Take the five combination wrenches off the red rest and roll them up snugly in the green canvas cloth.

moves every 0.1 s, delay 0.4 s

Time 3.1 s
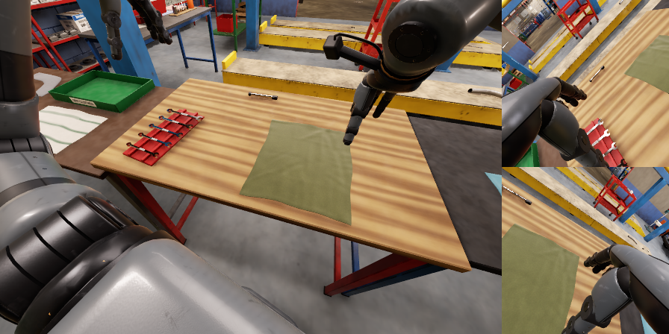C549 R560560331509600501552495585096t517487622i529606624m506607625r482607621e609528251 L442528366498600503446501416096t517513622i529394623m506393625r482393621e396558305

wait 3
Re501498500 Le500500499
R500501500e501496500 Le500500498
Re502494500 L500501500e500500498
Re502494500 Le500500497
Re502493500 Le499499496
Re502492499 Le499498496
Re502491499 Le500498496
Re502490500 Le500498495
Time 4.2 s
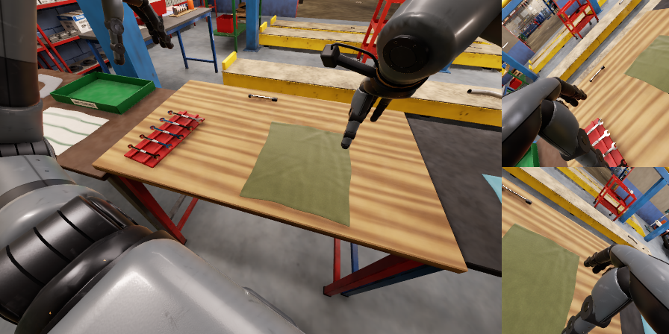C549 R560563331509600500552495585096t517487622i529606624m506607625r482607621e609529251 L442532366498600503446501416096t517513622i529394623m506393625r482393621e396561304

Re502489500 Le500497493
Re502488500 Le500496492
Re502488500 Le500496491
Re502488500 Le500495491
Re502488500 Le500495491
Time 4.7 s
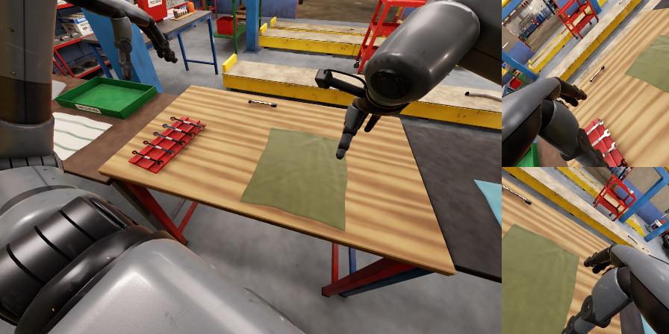C549 R560571331509600500552495585096t517487622i529606624m506607625r482607621e610532251 L442540366498600503446501416096t517513622i529394623m506393625r482393621e396568302

Re501488500 Le500495491
Re501489500 Le501495491
Re501489500 Le501494490
Re501488500 Le501493489
Re501488500 Le501492488
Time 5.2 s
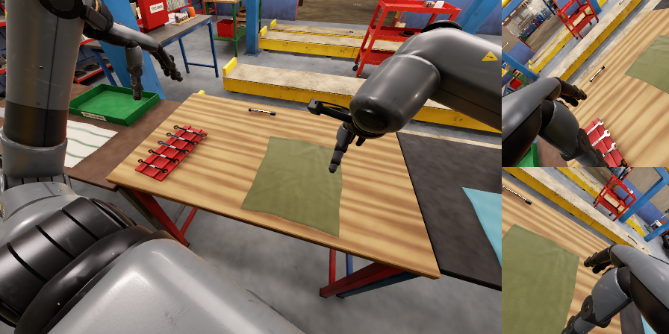C549 R560583331509600500552495585096t517487622i529606623m506607625r482607621e611537251 L442551366498600503446501416096t517513622i529394623m506393625r482393621e396576298

Re501488501 Le501491487
Re500487501 Le501490487
Re500487501 Le501490487
Re500489501 Le501491488
Re500491500 Le501492490
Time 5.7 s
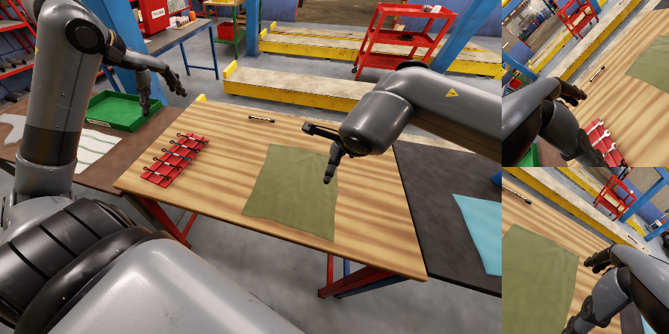C549 R560594331509600500552495585096t517487622i529606623m506607625r482607621e611542251 L442562366498600503446501416096t517513622i529394623m506393625r482393621e396584292

Re500492500 Le501493492
Re500493500 L500499500e501494493
R500499500e500495500 Le501494494
Re500496501
Re500496500 Le500497497
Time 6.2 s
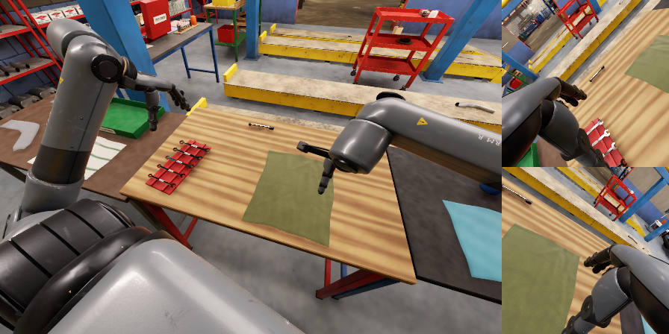C549 R560605331509600500552495585096t517487622i529606623m506607625r482607621e611547252 L442573366498600503446501416096t517513622i529394623m506393625r482393621e397590285

hold
hold
hold
hold
hold
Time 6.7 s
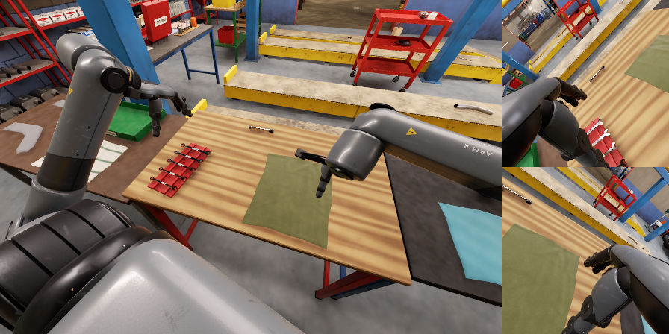C549 R560610331509600500552495585096t517487622i529606623m506607625r482607621e611549252 L442578366498600503446501416096t517513622i529394623m506393625r482393621e397592283

Lr500502500
Lr502520501
Lr504551488
Lr505561459
Lr503541450
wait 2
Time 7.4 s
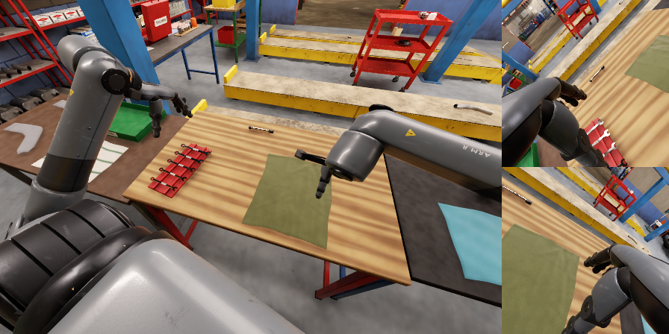C549 R560610331509600500552495585096t517487622i529606623m506607625r482607621e611549252 L442578366498600503446501416096t517513622i529394623m506393625r483400622e397592282

Lr500500494
R501500499t500502501i500498501m500497500r500497500 L500500500t500497501i500502501m500503500r500499496
R503501497500499500500t500508502i499492501m500492500r501492500 L499504504t500492502i499508501m500508500
R505503494500498500500t500511501i499489501m500488500r501488500 L498509510500499500500t500488502i499511501m500512500
R510505490500496500500t500511501i499488500m500488500r501489500 L497515517t500489501i499512500m500512500
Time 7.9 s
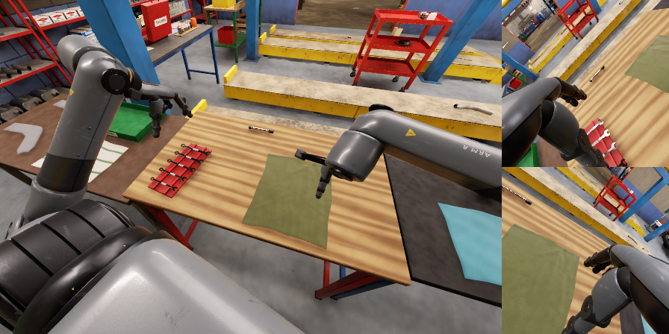C549 R560610331509600500552495585096t517487622i529606623m506607625r482607621e611549252 L442578366498600503446501416096t517513622i529394623m506393625r487460571e397592283

R513507487500495500500t500511500i499489500m500488500r501488500 L496520523500499500500t500489500i499511500m500512500
R516509483500494500500t500511500i499488500m500488500r501488500 L494524528500498500500t500491499i499512500m500512500
R517510481500493500500t500511500i499490500m500489500r501489500 L494527531501498500500t500490500i499512500m500512500
R517511481500493500500t500504500i500495500m500495500r500495500 L494529532501498500500t500489500i499511500m500512500
R518511481500494500500t500503500i500497500m500497500r500497500 L495530532501498500500t500489500i500505500m500505500
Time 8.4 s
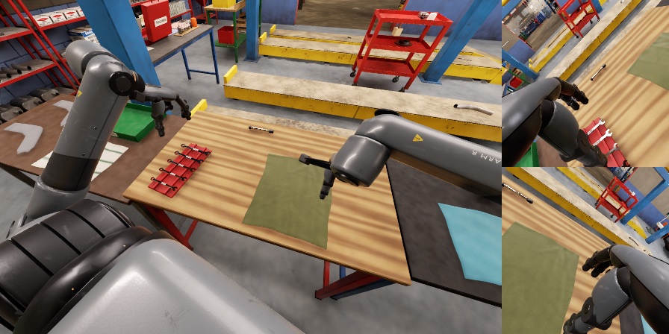C549 R562611328509600501549495587079t517499624i528594625m506595625r483595621e614549248 L441582370498600503447501415079t517501624i528406625m506405625r487459567e397592283

R518510481499494500500t500503500 L496531532501497500500t500502500i500501500
R518509481499493500500t500504500i500497500m500498500 L496531532t500495499i500505499m500505499r500500498
R519510480500493501500t500501500i500499500m500499500 L495531531501498500500t500499500i500502500m500503500r500500499
R519510480500493501500t500503500i500498500m500498500 L495531530501498500500t500499500m500501500
R519510480500493500500t499500500i500501500m500500499 L496533528501498500500t500491499i500504500m500504499r500500499
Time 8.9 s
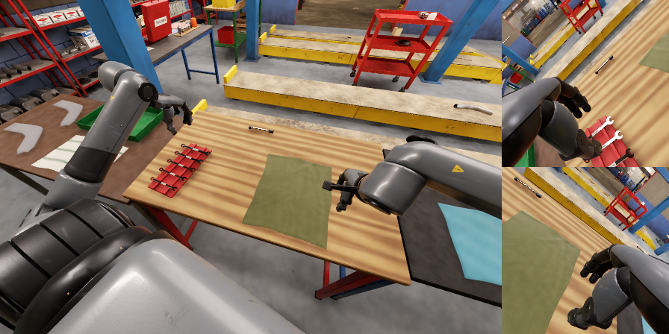C549 R571617319509600502538494592054t517510624i527581625m506582625r484581621e621548233 L438597387498600502450501413045t517485624i526423625m506423625r487459567e399593288

R518510481500493500500m500501500 L495535526501498500500t500498500i500499500m500499500r500500501
R518511481500493500500t500499500m500501500 L495537524i500499500m500499500
R518511482500494500500 L495538522501499500500m500498501
R516509483500494500500 L496536518
R513507485499495500500 L497531514501499500500
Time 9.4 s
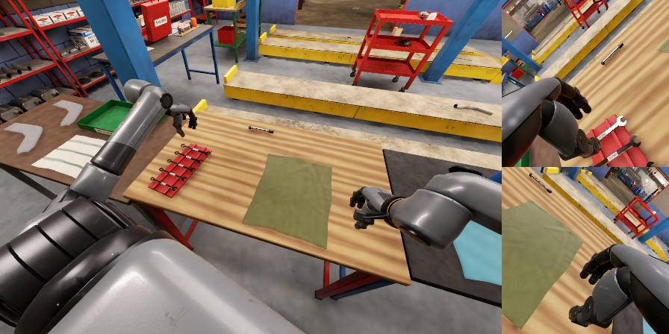C549 R581622309509600503525494597048t517514624i526579625m506579624r484580621e624546216 L435615404498600502453500412039t517482624i526426625m506426624r487459566e405594295

R510505489500496500500 L498524510
R507504493500497500500 L499517507
R503503496 L500508503
L500502501
hold
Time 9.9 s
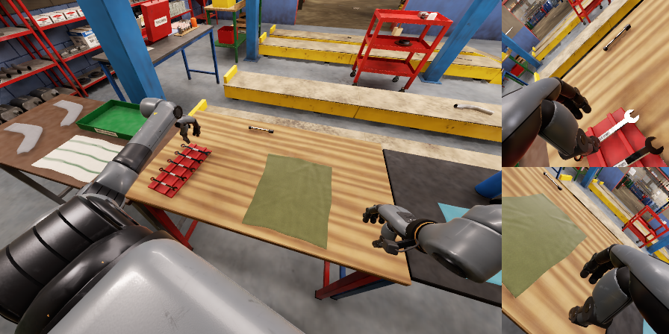C549 R589627300509600504514495599050t517513624i527580625m506580624r484580621e624543202 L433634414498600502455500411040t517481624i526425625m506425625r487459567e411596302

hold
hold
L500503499500499500500
L500505499
L500506500
L500505500
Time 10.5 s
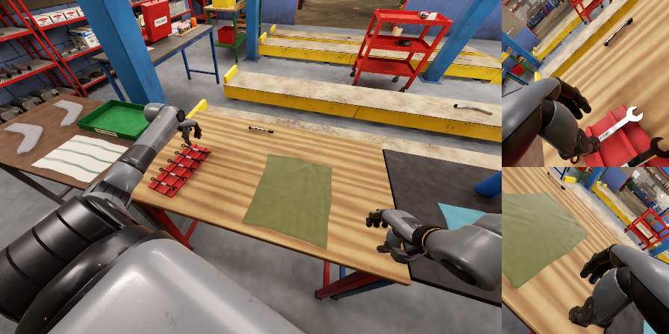C549 R591628298509600504511495599050t517513624i527580625m506580624r484580621e624542200 L432638416498600503455501411040t517481624i526425625m506425625r487459567e413597303

L500505500
L499505499500499501500
L499505499
L500505499
L500506500
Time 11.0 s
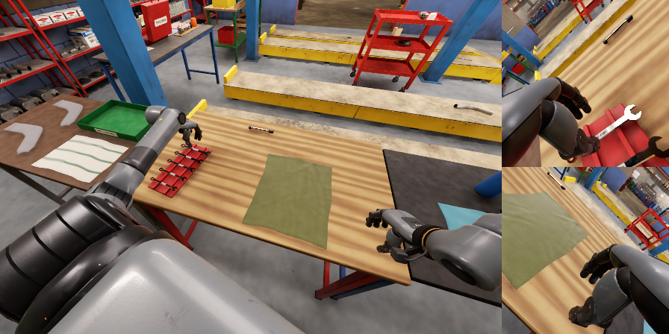C549 R591628298509600504511495599050t517513624i527580625m506580624r484580621e624542200 L432641416498600502456501410040t517481624i526425625m506425625r487459567e414598302

L500506500500499499500
L500505499
L499505499
L499505500
L500505500501499501500
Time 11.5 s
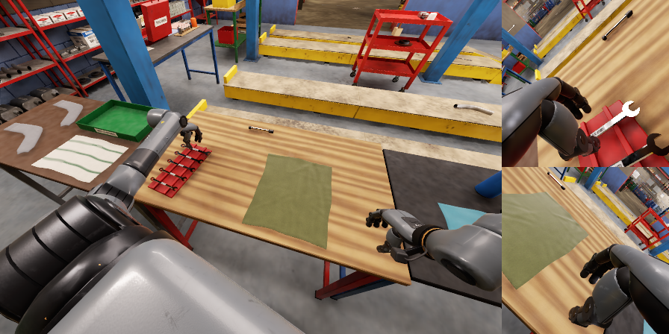C549 R591628298509600504511495599050t517513624i527580625m506580624r484580621e624542200 L432644416497600502457501410040t517481624i526425625m506425625r487459567e414599302

L500505500
L500506499
L501506499
L500506499
L500505500500499500500
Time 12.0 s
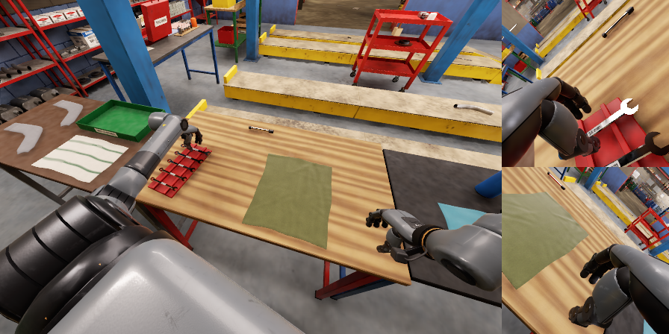C549 R591628298509600504511495599050t517513624i527580625m506580624r484580621e624542200 L432647416497600503458501409040t517481624i526425625m506425625r487459567e415600302

L500505500
L500505499
L500505499
L500504500
hold
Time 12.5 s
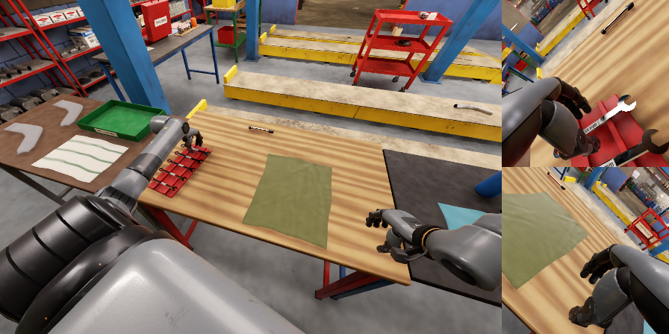C549 R591628298509600504511495599050t517513624i527580625m506580624r484580621e624542200 L432650416497600503459501409040t517481624i526425625m506425625r487459567e416601301

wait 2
Lt500494500i500505500m500505500
hold
Lt500495500i500505500m500505500
Lt500496500i500505500m500506500
Lt500496500i500505500m500505500
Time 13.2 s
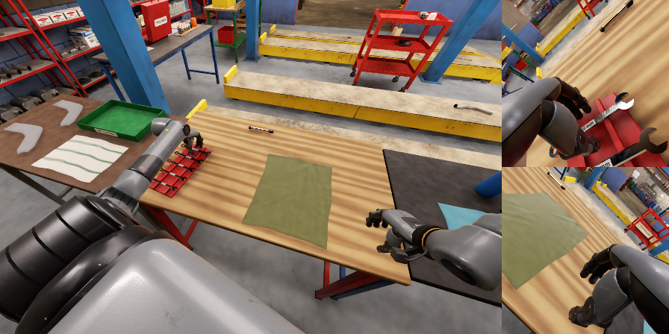C549 R591628298509600504511495599050t517513624i527580625m506580624r484580621e624542200 L432652415497600503459501409040t517481624i526425625m506425625r487459567e416601301

Lt500496500i500505500m500506500
Lt500496500i500505500m500506500
Lt500496500i500505500m500506500
Lt500495500i499505500m500506500
Lt500495500i499505500m500506500
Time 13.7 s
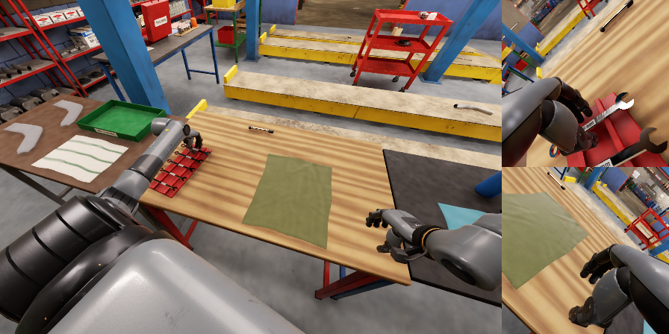C549 R591628298509600504511495599050t517513624i527580625m506580624r484580621e624542200 L432652415497600503459501409024t517474624i525433625m506434625r487459567e416601301

Lt500495500i499506500m500506500
Lt500500499i499506500m500501499
Lt500495498i500502499m500503498
Lt501490497i500503498m500504497r500500498
Lt501485496i500504497m500506497r500500497
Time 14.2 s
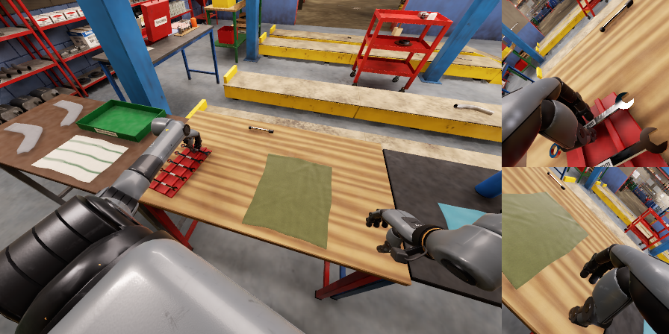C549 R591628298509600504511495599050t517513624i527580625m506580624r484580621e624542200 L432652415497600503459501409010t517468624i525441625m506442625r487459567e416601301

Lr500500497
Li500506498r500500497
L500499500r500500497
L500497499r500500497
L500494500
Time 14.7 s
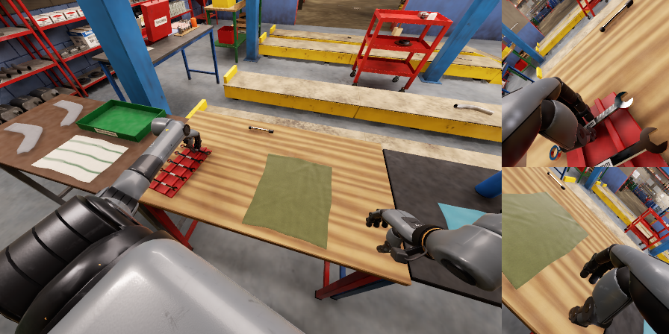C549 R591628298509600504511495599050t517513624i527580625m506580624r484580621e624542200 L432652415497600503459501409008t517467624i524443625m506444625r487459565e416601301

L500492500499499499500r500500497
L501490500
L502489498
L503489497r500499498
L505489496
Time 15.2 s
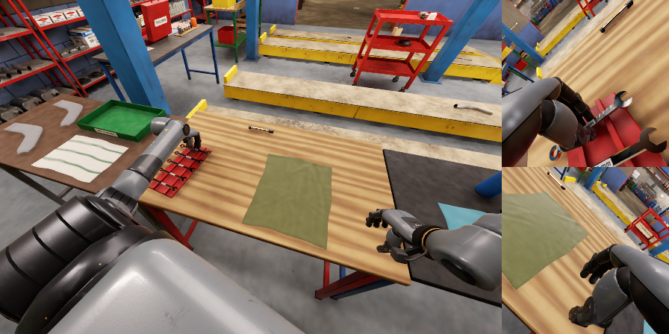C549 R591628298509600504511495599050t517513624i527580625m506580624r484580621e624542200 L432651415496600503459501409007t517467624i524442625m506443625r487459561e416601301

L506490495
L506492495r500499499
L505494495
L503495497
L502497499
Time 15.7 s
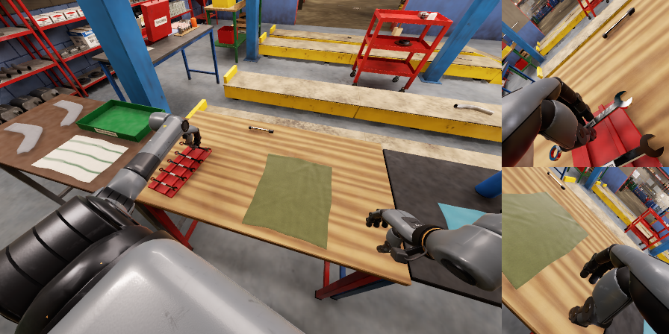C549 R591628298509600504511495599050t517513624i527580625m506580624r484580621e624542200 L433646414497600502460501408007t517467624i524442625m506443625r487459557e414600300

hold
hold
hold
L505498496
L511498491
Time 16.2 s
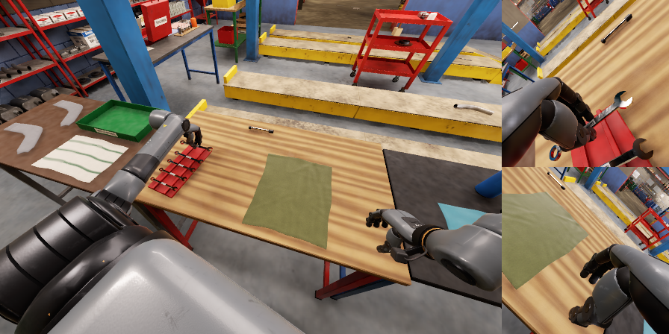C549 R591628298509600504511495599050t517513624i527580625m506580624r484580621e624542200 L435642412497600502460501408007t517467624i524442625m506443625r486458556e413601299

L517497486
R501500499 L522497482
L527496479
L531497475500499500500
L532496474
L533495472
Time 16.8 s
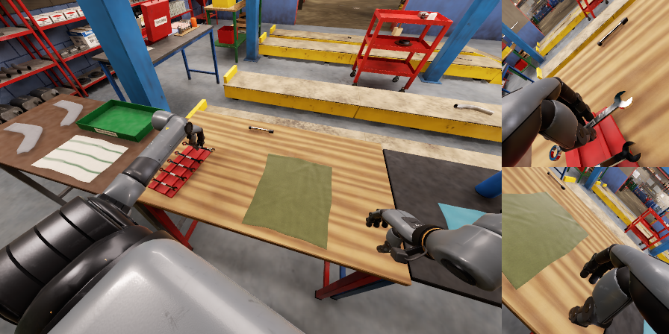C549 R591628298509600504511495599050t517513624i527580625m506580624r484580621e624542200 L440642409497600502460501408007t517467624i524442625m506443625r486458556e413602296

L534495473
L534497474
L534498476
L534498476
L535498475500499500500
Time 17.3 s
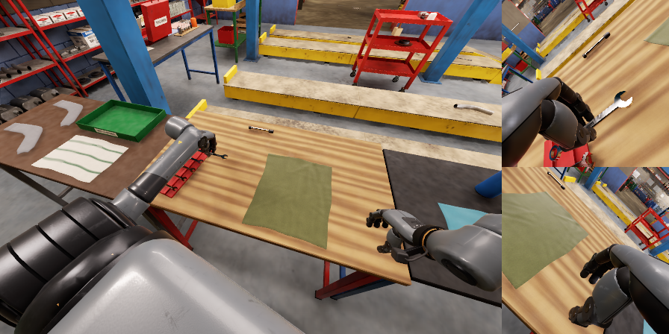C549 R591628298509600504511495599050t517513624i527580625m506580624r484580621e623542200 L456640396497600503461502408007t517467624i524442625m506443625r486458556e414607287

L535499475
L534500475
L534499475
L534499474
L533499475
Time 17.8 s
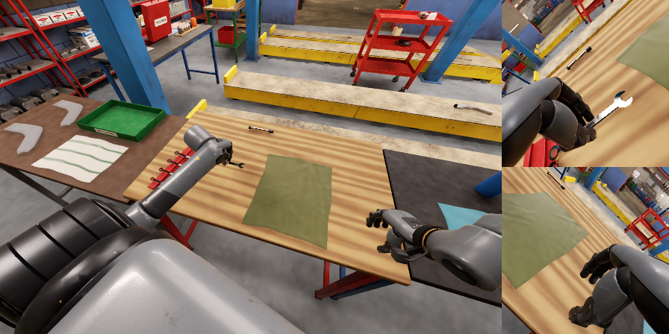C549 R591628298509600504511495599050t517513624i527580625m506580624r484580621e624542199 L475638382497600503461502408007t517467624i524442625m506443625r486458556e418612282

L533500475499500500500
L533501475
L533502475
L534502475500499500500
L534502475
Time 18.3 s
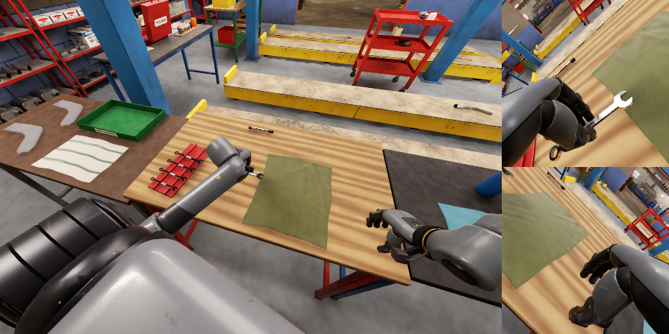C549 R591628298509600504511495599050t517513624i527580625m506580624r484580621e623542200 L493638368497600503462502408007t517467624i524442625m506443625r486458556e425617279

L533503476
L533504476
L533505476
L532508477e518503499
L532511480e517502500
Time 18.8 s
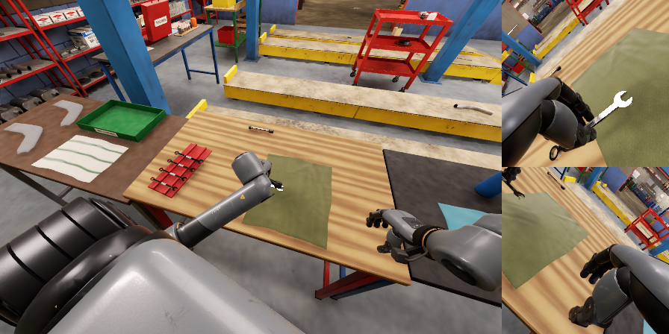C549 R591628298509600504511495599050t517513624i527580625m506580624r484580621e623542200 L512639354497600503463501407007t517467624i524442625m506443625r486458556e435621277

L526517485
L519521490t502487496i499507497m500505498
L512520494
L505515497
L501508499
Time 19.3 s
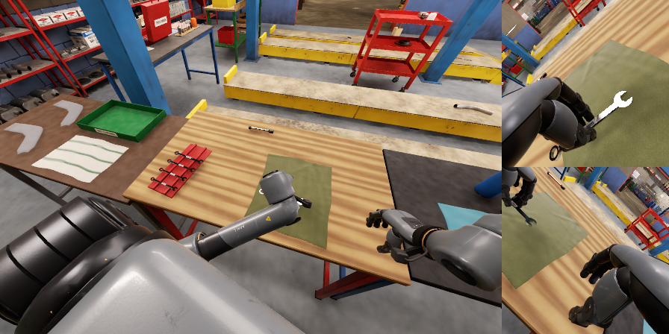C549 R591629298509600504511495599050t517513624i527580625m506580624r484580621e623542200 L530643342497600503463501407007t517467624i524442625m506443625r486458556e445623276

hold
L500500500
hold
hold
L500501500
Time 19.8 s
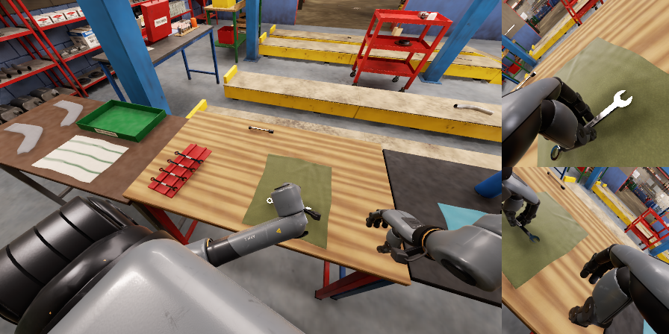C549 R591629298509600504511495599050t517513624i527580625m506580624r484580621e623542200 L536652339497600502463501407007t517467623i524443624m506443625r486458556e448624274

L500503500500499500500
L500504499
L500504499
L500504499
hold
L500502500
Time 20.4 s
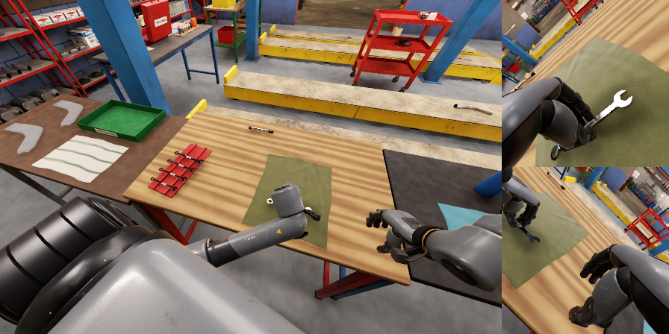C549 R591629298509600504511495599050t517513624i527580625m506580624r484580621e624542200 L536653339497600502464501407007t517467623i524443624m506443625r486458556e448624274

L500502500
L500502500
L500501500
L500502500
L500502500
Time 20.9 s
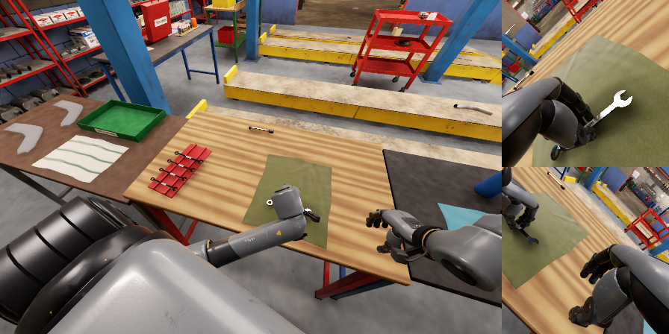C549 R591629298509600504511495599050t517513624i527580625m506580624r484580621e623542200 L536655339497600502464501407007t517467623i524443624m506443625r486458556e448624274

L499502500t501487496i500506498m500507497
L500500500
hold
hold
hold
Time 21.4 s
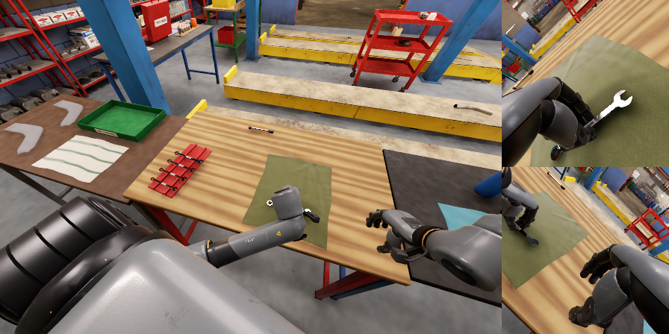C549 R591629298509600504511495599050t517513624i527580625m506580624r484580621e624542200 L536656339497600502464501407007t517467623i524443624m506443625r486458556e448624274

hold
hold
L500499500
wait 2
Lt501488496
Lt501492498i500502499m500502498r500500502
Lt500500499i500496500m500495499r500502506
Lt500506500i501491500m500490500r500501507
Lt500507500i501492500m500491500r500501506
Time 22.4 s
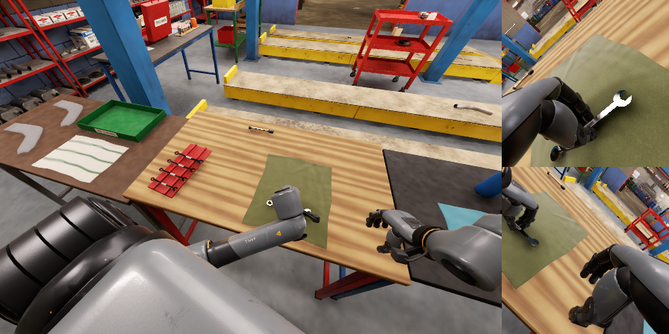C549 R591629298508600504511495599050t517513624i527580625m506580624r484580621e623542200 L536655339497600502464501407007t517467623i524442624m506444625r486458556e448624274

Lr500501505
hold
hold
hold
hold
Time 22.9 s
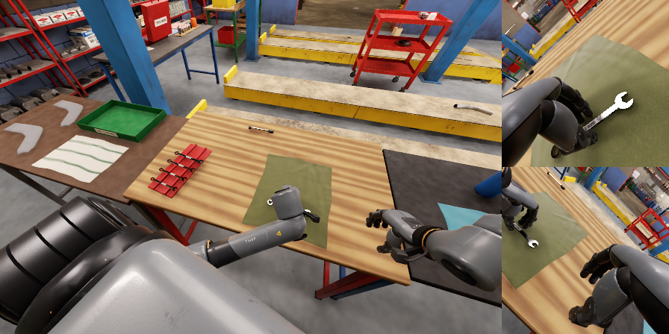C549 R591629298509600504511495599050t517513624i527580625m506580624r484580621e623542200 L536655339497600502464501407022t517472623i525434624m506434624r487459564e448624274

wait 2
L499494499t500504500i500496500m500496500
L499486500
L498476500500501500500
L494470501
L481473506
L468479512500501500500
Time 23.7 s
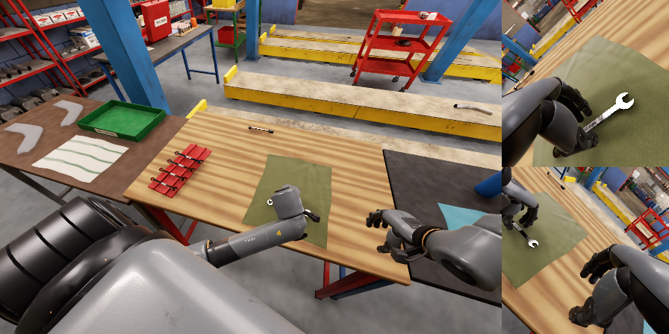C549 R591629298509600504511495599050t517513624i527580625m506580624r484580621e623542200 L536653338497600502464501407028t517475623i526430624m506430624r487460567e448624274

L461487515
L459494518
L459497520500501500500e471493500
L460497521e471491501
L460497523500501500500
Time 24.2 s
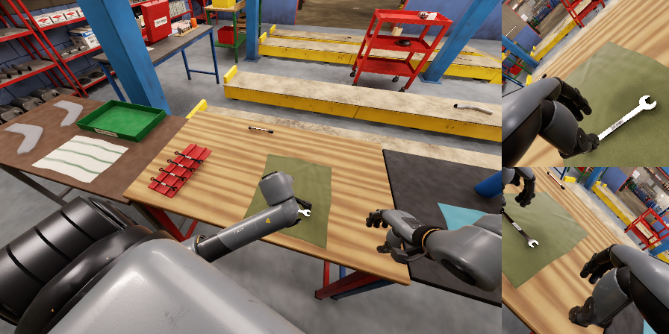C549 R591629298508600504511495599050t517513624i527580625m506580624r484580621e623542200 L526640342497600503462501408032t517477623i526429624m506429624r487460567e444624274

L460498524
L460499524500501501500
L460499524
L461499524500501500500
L461499525
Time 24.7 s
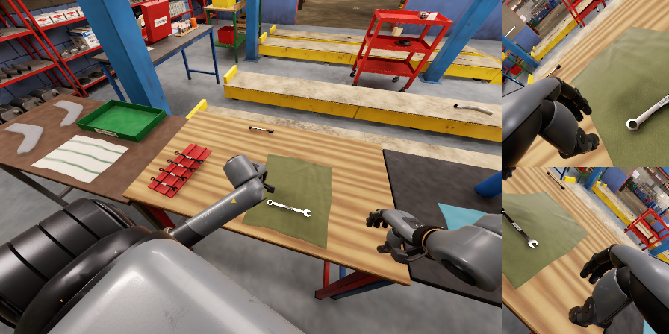C549 R591629298508600504511495599050t517513624i527580625m506580624r484580621e623542200 L504639354498600502460501408032t517477623i526429624m506429624r487460567e429620273

L461499526500501500500
L461500526
L462500526501501500500
L463499526
L463499525500501501500
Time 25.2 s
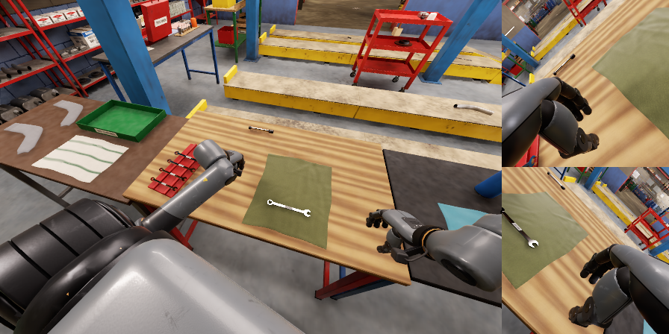C549 R591629298508600504511495599050t517513624i527580625m506580624r484580621e624542200 L482638367497600502459501409032t517477623i526429624m506429624r487460567e418614274

L463499525
L462500525500501500500
L462501524
L461501524501501500500
L461501525
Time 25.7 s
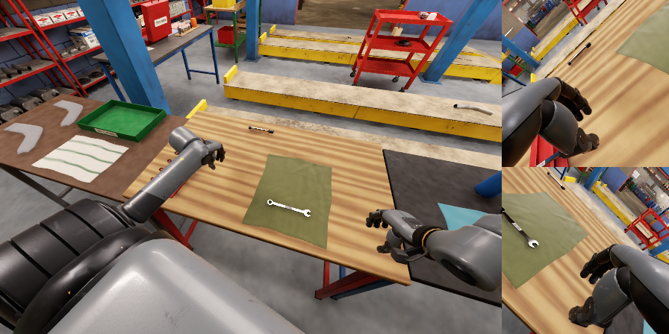C549 R591629298508600504511495599050t517513624i527580625m506580624r484580621e624542200 L462638381497600502457501410032t517477623i526429624m506429624r487460567e411609277

L461502525500501500500
L463504525500501500500
L467509523
L474513519
L483515511500501501500
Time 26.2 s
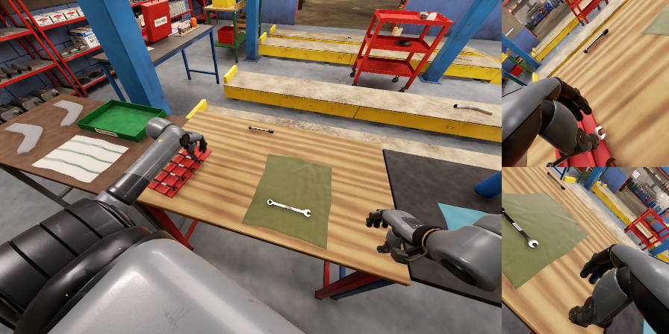C549 R591629298509600504511495599050t517513624i527580625m506580624r484580621e624542200 L441639395497600502455501411032t517477623i526429624m506429624r487460567e406603283

L491515504
L497509500501500500500
hold
hold
hold
